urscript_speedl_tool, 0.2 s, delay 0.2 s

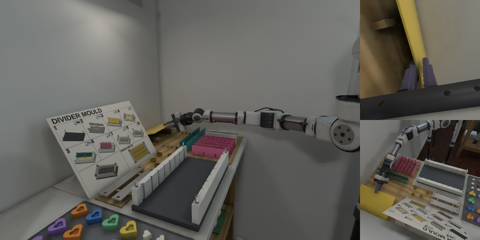R -92 318 1148, -84 36 40, -33 -93 15, 12. Base. Camera 397, -1 24 97, 100 3 0

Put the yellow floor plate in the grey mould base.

speedl(in_tool([-0.004, -0.004, 0.001, 0.00, 0.00, 0.00]), a=5)
rq_move(236)
set_base([0.000, 0.000, 0.00])
